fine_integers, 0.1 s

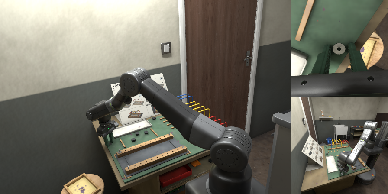R 670 312 22, 0 0 -100, -54 84 0, 30. Base. Camera -362 469 690, 86 -35 -37, -41 -91 -10
66954,31174,2200,-8917,30122,-12,3003,0,0,0

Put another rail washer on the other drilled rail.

66964,31199,2190,-8910,30126,-33,2698,9,2,2
